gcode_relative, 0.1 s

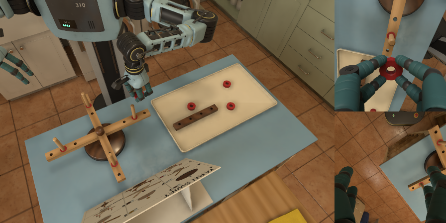R 411 -157 1106, 0 0 -100, 0 100 0, 112, tips 19 -66 131, 19 66 131, -19 66 131, -19 -66 131. L 388 270 1011, -1 0 -100, -70 -71 0, 12, tips 19 15 130, 19 -13 130, -19 -14 130, -19 16 131. Base. Camera 903 401 1689, -55 -3 -83, -6 100 1

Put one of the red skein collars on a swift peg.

T1 G91 G1 X0.0 Y-0.3 Z0.0
T2 G91 G1 X11.4 Y-16.7 Z0.1 A0.0 B0.0 C0.0 S0.0
